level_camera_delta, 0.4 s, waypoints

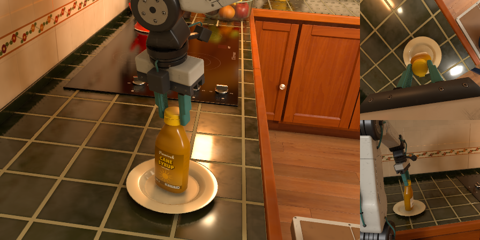R 7 336 657, 12 97 19, 84 0 -54, 37. Camera 511, 2 47 88, 100 -5 0

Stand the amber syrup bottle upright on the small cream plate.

R500505500500500500525
